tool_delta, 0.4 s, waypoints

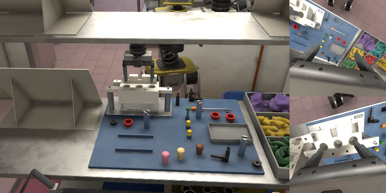R -34 590 1058, 0 100 0, 100 0 -6, 99. L 265 412 1019, 0 100 0, 99 0 16, 110. Base. Camera 1637, -1 54 84, 100 2 0

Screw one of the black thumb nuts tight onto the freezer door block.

R500502494500501500500 L500500500 B500500499
